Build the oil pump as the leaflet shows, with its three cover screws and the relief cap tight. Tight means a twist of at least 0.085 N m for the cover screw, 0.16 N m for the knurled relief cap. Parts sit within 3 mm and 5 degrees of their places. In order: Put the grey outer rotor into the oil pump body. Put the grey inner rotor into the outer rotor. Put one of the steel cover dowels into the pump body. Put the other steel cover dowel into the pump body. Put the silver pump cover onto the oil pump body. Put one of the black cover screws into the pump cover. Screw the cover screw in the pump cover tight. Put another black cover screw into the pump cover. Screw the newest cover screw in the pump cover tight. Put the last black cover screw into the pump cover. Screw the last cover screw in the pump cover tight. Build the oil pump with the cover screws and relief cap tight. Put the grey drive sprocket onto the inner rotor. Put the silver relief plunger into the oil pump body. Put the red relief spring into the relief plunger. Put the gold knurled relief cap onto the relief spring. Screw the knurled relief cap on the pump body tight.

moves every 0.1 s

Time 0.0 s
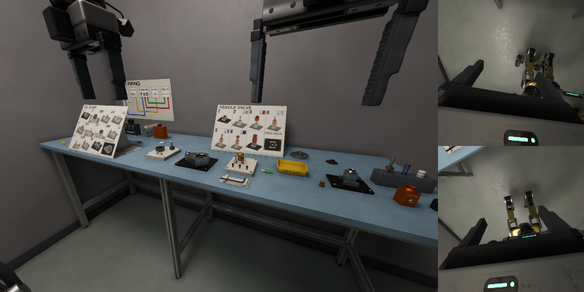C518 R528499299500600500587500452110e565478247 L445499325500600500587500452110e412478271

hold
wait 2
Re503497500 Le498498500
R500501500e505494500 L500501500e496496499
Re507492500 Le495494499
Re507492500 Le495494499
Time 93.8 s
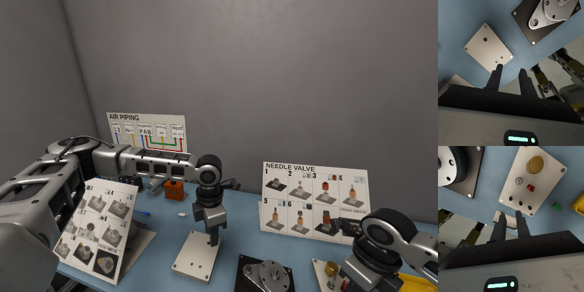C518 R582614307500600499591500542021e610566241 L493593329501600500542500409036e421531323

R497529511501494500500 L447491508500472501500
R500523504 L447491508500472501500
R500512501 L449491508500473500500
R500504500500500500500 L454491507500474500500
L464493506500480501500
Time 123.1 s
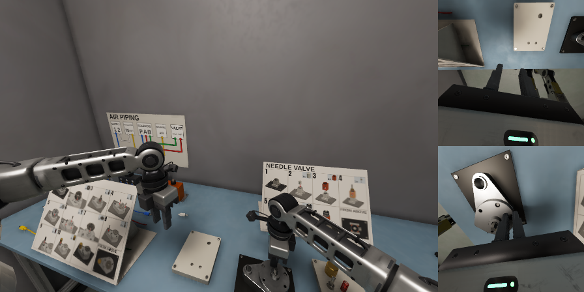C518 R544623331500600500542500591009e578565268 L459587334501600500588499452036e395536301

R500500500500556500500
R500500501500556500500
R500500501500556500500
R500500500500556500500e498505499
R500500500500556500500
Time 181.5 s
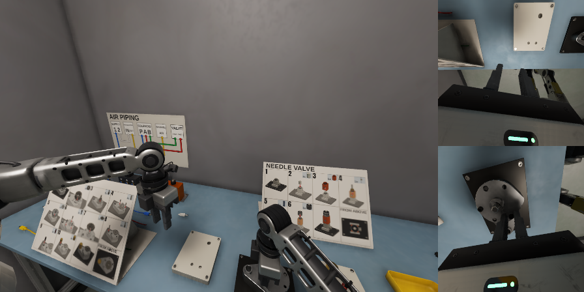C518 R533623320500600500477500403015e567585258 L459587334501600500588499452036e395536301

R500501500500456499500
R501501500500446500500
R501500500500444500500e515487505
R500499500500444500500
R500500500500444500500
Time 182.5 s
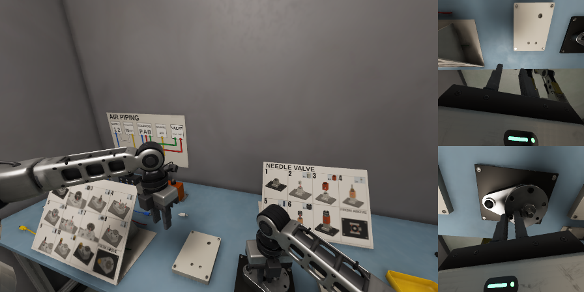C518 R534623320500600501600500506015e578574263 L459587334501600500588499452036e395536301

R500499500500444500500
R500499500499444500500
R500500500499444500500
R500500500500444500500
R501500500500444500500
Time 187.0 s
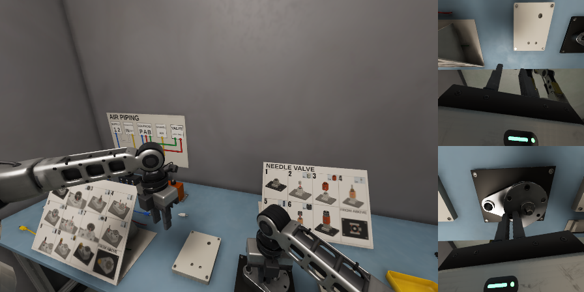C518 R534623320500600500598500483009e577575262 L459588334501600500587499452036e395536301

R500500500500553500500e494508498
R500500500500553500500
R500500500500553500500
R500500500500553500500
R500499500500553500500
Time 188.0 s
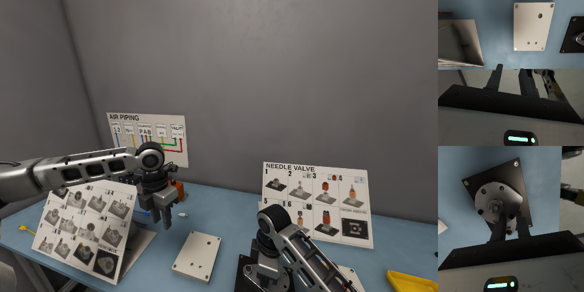C518 R534623320500600500465500406015e567585258 L459587334501600500588499452036e395536301

hold
hold
hold
R500490500
R502480499500498500500
R512475497500488500500e519488504
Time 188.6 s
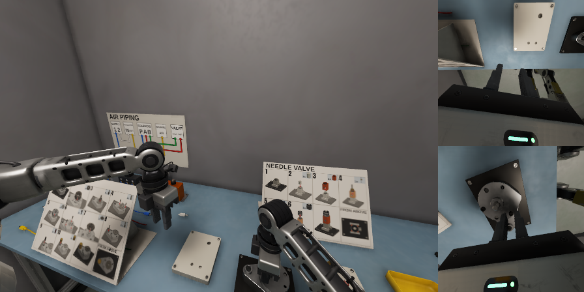C518 R534619320500600500467500406016e567584259 L459587334501600500588499452036e395536301

R525477494500475500506e539478503
R537486492500463500500e555469497
R545496490500455500500e556470489
R549501489499451500500e547479483
R549502489499450501500e538486479
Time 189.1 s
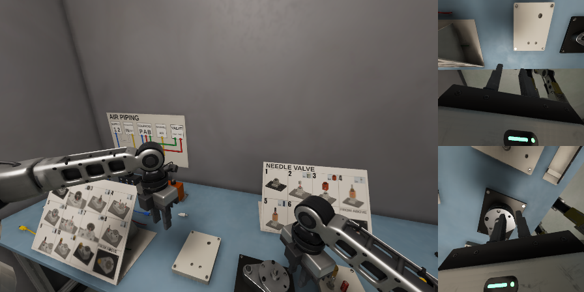C518 R556613315500600500542500409022e592572256 L459587334501600500587499452036e394536301

R548501489500450501500e533488478
R548501489500450500500e531487477
R548501489500450500500
R548501489500450500500
R547501489500450500500
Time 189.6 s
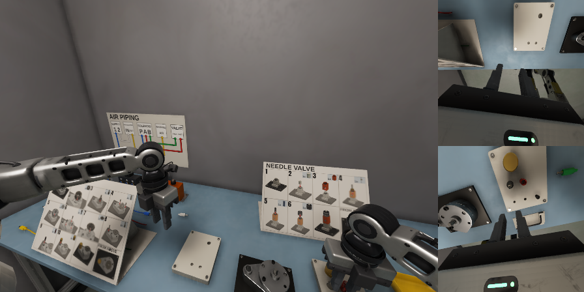C518 R582614309499600500598501478022e608565244 L459587334501600500588499452036e395536301

R546504489500452499500
R538514490500459499500
R529524492500468500500
R517526496500482500500
R507521499500493499500
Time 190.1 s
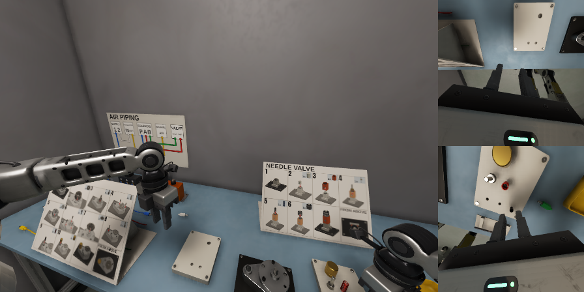C518 R597623306499600500594500534022e614564235 L459587334501600500588499452036e394536301

R501512500500498499500
hold
hold
hold
R500506500500501500500
R500513500
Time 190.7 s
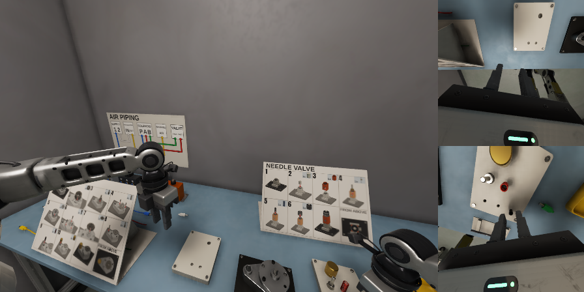C518 R597627306500600500594500534022e613566235 L459587334501600500588499452036e395536301

R500515500
R500513500
R500508500
R500504500
hold
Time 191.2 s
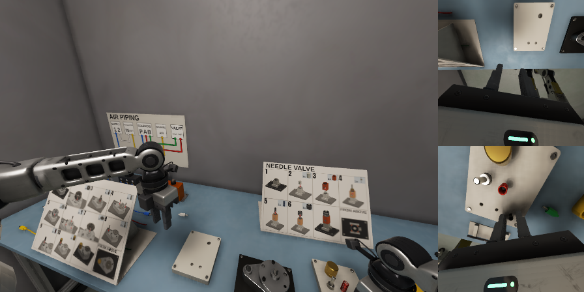C518 R597632306500600500594500534022e612568236 L459587334501600500587499452036e395536301

hold
R500500500500500500479
hold
hold
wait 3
R500490501
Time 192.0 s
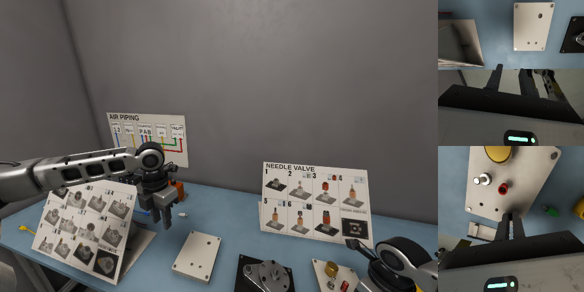C518 R597632306500600500594500534009e612568236 L459587334501600500588499452036e395536301

R500480501
R498472501500497500500
R495469500500492500500
R489467502500480500500
R482469504499468500500
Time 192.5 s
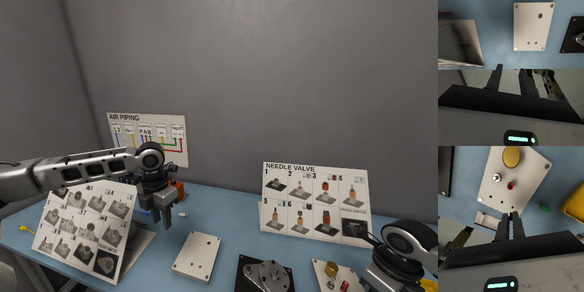C518 R595617306500600501588500547009e614563236 L459587334501600500588499452036e395536301

R477476506499460500500
R475484506500455500500
R474492506500453500500
R473496506500453500500
R473498506500453500500
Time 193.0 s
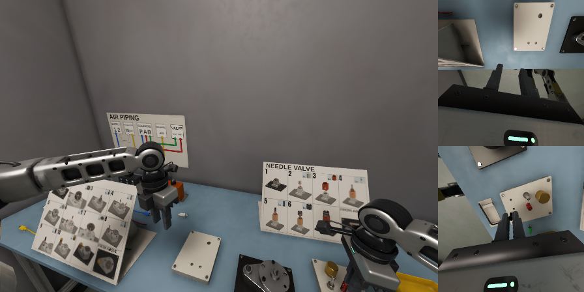C518 R582609309500600500526500597009e611559244 L459587334500600500588500452036e395536301

R474499506500453500500
R474500506500453501500
R473500506500452501500e491494514
R473500506500452500500e490493515
R473500505501453500500e489495515
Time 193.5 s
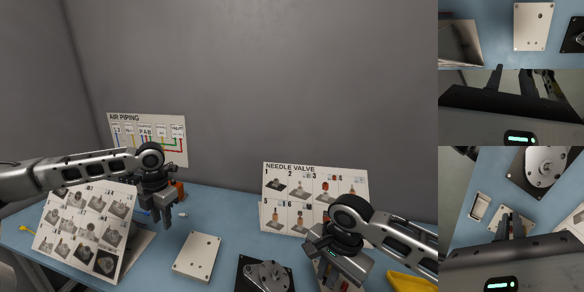C518 R567609312500600500442500581009e606557251 L459587334500600500588500452036e395536301

R474500505501453500500
R474500506500452500500
R473500506500452500500
R473502506500453500500
R477510505500457500500
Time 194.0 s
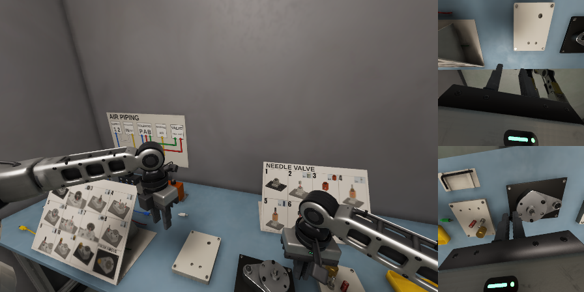C518 R553609315500600500400500507009e598555259 L459587334501600500588500452036e395536301

R481517504500464500500
R488520502500478501500
R495518501
R500512501
hold
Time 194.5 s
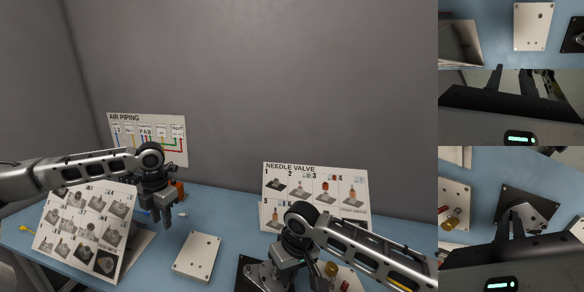C518 R548618316499600500404499473009e594558261 L459587334501600500587500452036e395536301

R500500500
hold
hold
R500500499
R499500499
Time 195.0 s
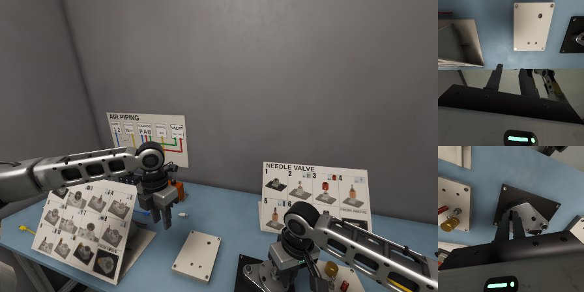C518 R547618316499600500404499473009e594559261 L459587334501600500588499452036e395536301

R499500499500499499500
hold
R500499500500500500500
hold
R500500500
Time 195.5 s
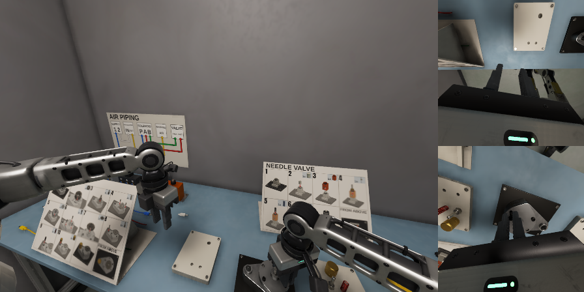C518 R547618316500600500404500473009e594558261 L459587334501600500588499452036e395536301

R500502500
R500503500
R500504500
R500504500
R500506500
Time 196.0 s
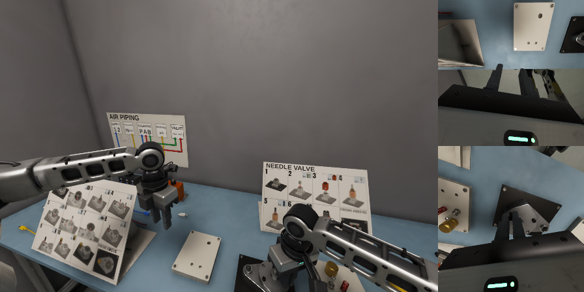C518 R547620316500600500404500473009e594559261 L459587334501600500588499452036e395536301

R499509500
R499509500
R500507500
hold
hold
hold
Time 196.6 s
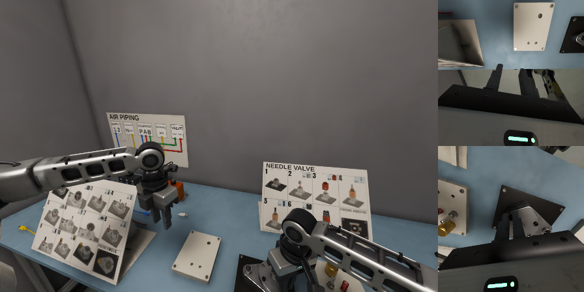C518 R547623316500600500404500473009e593561261 L459587334501600500588499452036e394536301

hold
R499500500500503500500
R499500500500521500500
R499500500500541500500e500503498
R499500500500552500500
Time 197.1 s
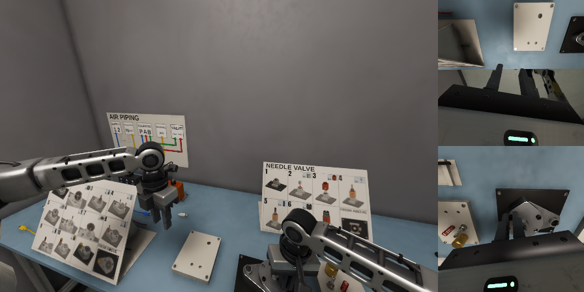C518 R547623316500600500401500512009e593562260 L459587334501600500588499452036e394536301

R499500500500554500500
R499500500500553500500
R500499500500552500500
R500499500500553500500
R500499500500553500500
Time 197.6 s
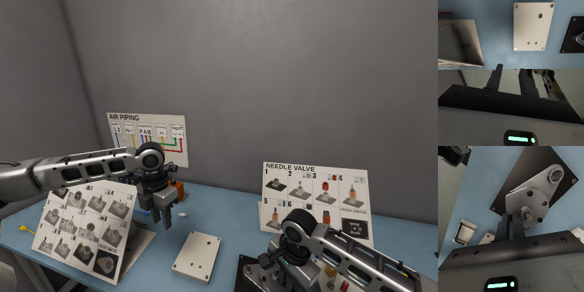C518 R547623316500600500455500589009e592566259 L459587334501600500588499452036e395536301

R500499499500553500500e498506498
R500499499500553500500
R500499499500553500500
R500499499500553500500
R500499499500553500500
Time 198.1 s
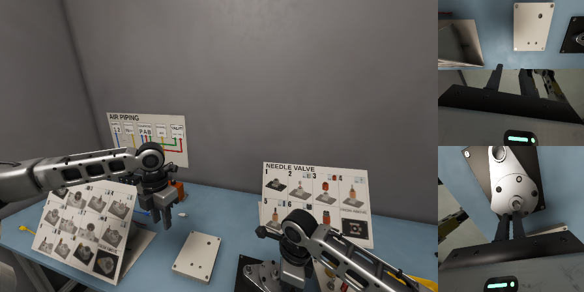C518 R547623316500600500549500587009e590571258 L459588334501600500588499452036e395536301

R500499499500553500500
R500499499500553500500
R500499499500553501500
R500499499500552501500e495509497
R500499499499552500500
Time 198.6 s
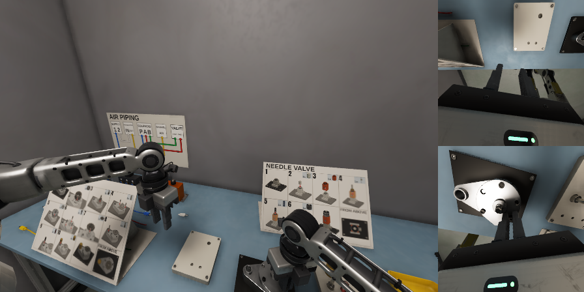C518 R547623316500600501598500519009e587577256 L459588334501600500588499452036e395536301

R500499499499553500500
R499499499500553500500
R499499499500553500500
R499499498500553501500
R499499498500553501500e491510497
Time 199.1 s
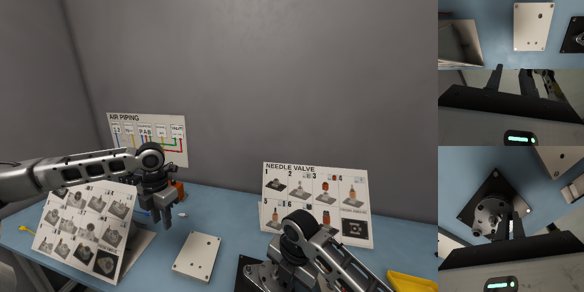C518 R547623316500600501563501422009e581583254 L459588334501600500588499452036e394536301

R499499499500552500500
R499499499499552500500
R499499499500553501500
R499499499500553500500
R499499499500549500500
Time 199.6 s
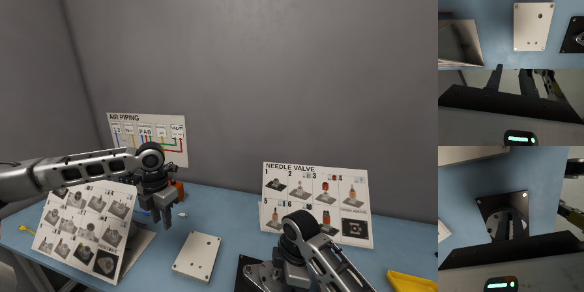C518 R547623316500600500472500404009e574589252 L459587334501600500588499452036e394536301

R499499499500531500500
R499499499500512500500
hold
hold
R499499499500499500515
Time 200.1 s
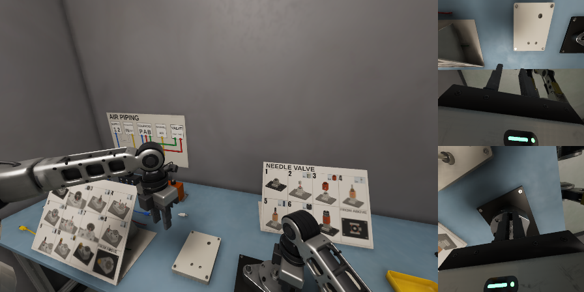C518 R547623316500600500454500411009e571591251 L459587334501600500587499452036e394536301

R499499499500499500504
hold
hold
R500500500500496500500
R500500500500477500500e511494502
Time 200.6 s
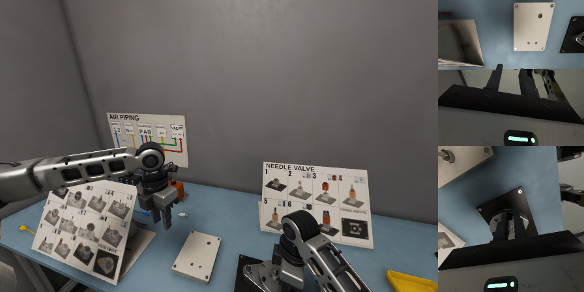C518 R547623316500600500460500409013e571591252 L459587334501600500588499452036e395536301

R500500500500457500500
R500499500500448500500
R500499500500446500500
R500500500499445500500
R500500500499445500500
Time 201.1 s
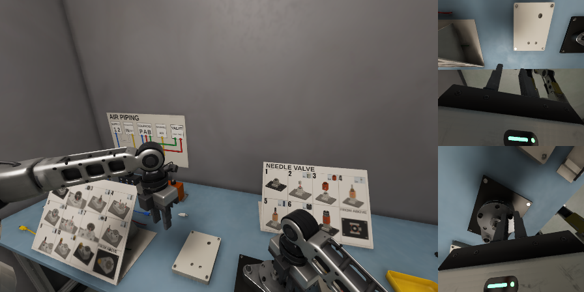C518 R547623316501600500553500415013e579585254 L459587334501600500588499452036e395536301

R501500500500445500500
R500500500500445501500e514486504
R500500500500446501500
R500500500500446500500
R500500500500446500500
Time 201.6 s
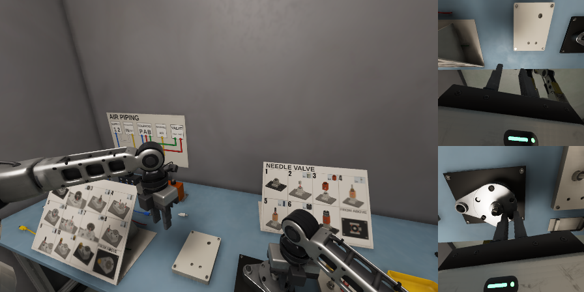C518 R547623316500600500600500499013e586578255 L459587334501600500588499452036e395536301

R500500501500445500500
R500500500500445500500
R500500500500445500500
R500500500500446500500
R500500500500446500500
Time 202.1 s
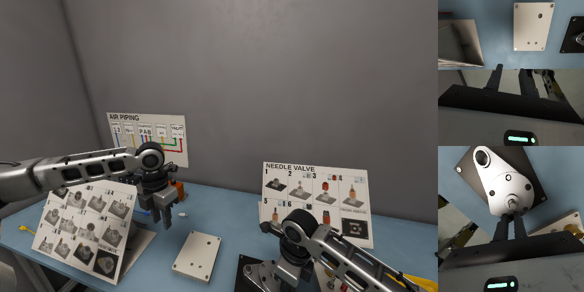C518 R547623316500600500554500584013e589573257 L459587334501600500588499452036e395536301

R500500500500445500500
R500500500500445500500e506486504
R500499500500446500500
R500499500500446500500
R500500500500445500500
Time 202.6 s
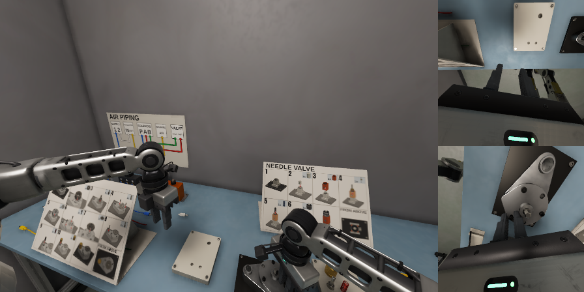C518 R547623316500600500458500591013e592566259 L459587334501600500588499452036e395536301

R501500501500445500500
R501500500500445500500
R500499500500445500500
R499500500500445500500
R500500500500449500500
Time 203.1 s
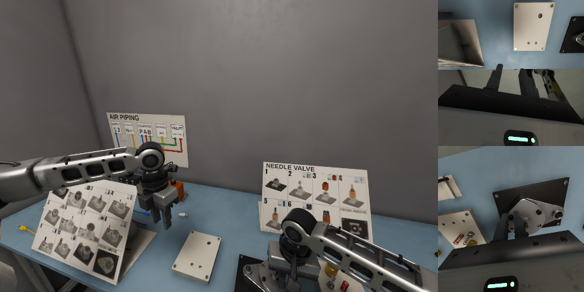C518 R547623316500600500401500513013e593562260 L459587334501600500588499452036e395536301

R500500500500468500500
hold
hold
R500500500500500500500
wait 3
R500501500500500500487
hold
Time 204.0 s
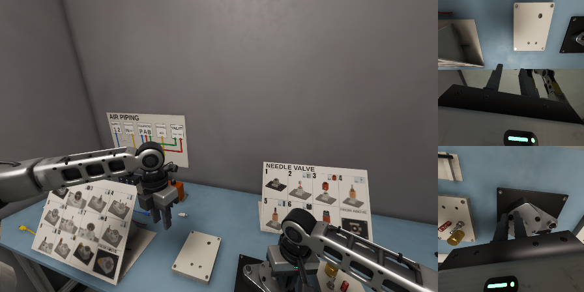C518 R547623316501600500400501494009e593561261 L459587334501600500588499452036e395536301

hold
hold
R500501500500504501500
R500501500500523501500
R500501500500544500500e499504499
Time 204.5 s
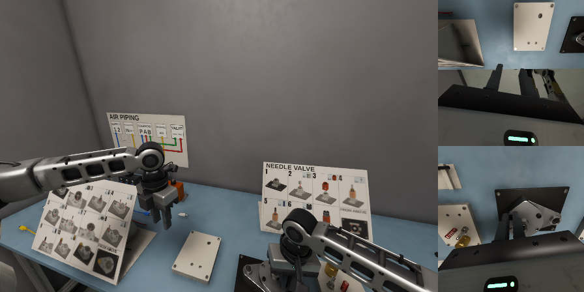C518 R547623316500600500401500517009e593562260 L459587334501600500588499452036e395536301

R500501500500554500500
R500501500500556500500
R500500500500556500500
R500500500500556500500
R500501500500556500500
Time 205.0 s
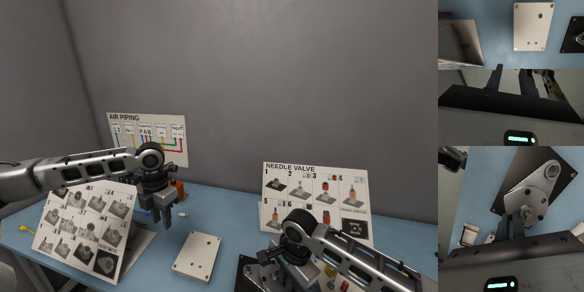C518 R547623316500600500454500589009e592566259 L459587334501600500588499452036e395536301

R501501500500556500500
R501501499500556500500e497508498
R501500499499557500500
R501500499499557500500
R501500499500556500500
